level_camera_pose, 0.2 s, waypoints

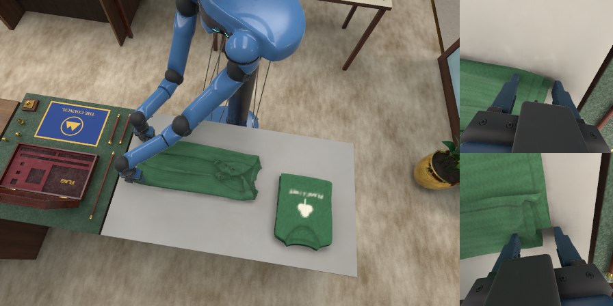R -398 1378 649, 0 100 0, -99 0 15, 60. L -434 1377 415, 0 100 0, -99 0 15, 60. Base. Camera 1396, 4 92 38, 100 -4 0
R400844412500600500401500515060 L392844354500600500401500515060 B500500500

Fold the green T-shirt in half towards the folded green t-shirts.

R400845412 L391845354
